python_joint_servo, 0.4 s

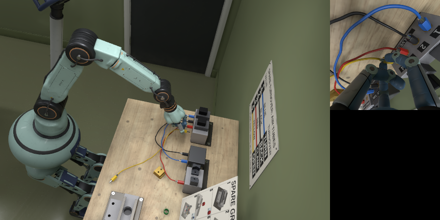R joints -2 11 104 -8 27 13, 550 7 53, 44 -4 -90, 89 -7 45, 17, tips 0 28 100, 11 1 144, -11 2 144. Torso joints 177. Camera 453 -812 1137, 1 65 -76, 99 10 10
arm.servo_j([-0.039, 0.200, 1.823, -0.138, 0.474, 0.224])
arm.gripper.move(0.017)
arm.move_thumb(0.000, 0.028, 0.100)
arm.move_index(0.011, 0.001, 0.144)
arm.move_middle(-0.011, 0.002, 0.144)
torso.move(0.177)

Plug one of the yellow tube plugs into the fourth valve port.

arm.servo_j([-0.036, 0.225, 1.790, -0.133, 0.481, 0.216])
arm.gripper.move(0.013)
arm.move_thumb(0.000, 0.028, 0.101)
arm.move_index(-0.008, -0.001, 0.133)
arm.move_middle(0.008, -0.001, 0.133)
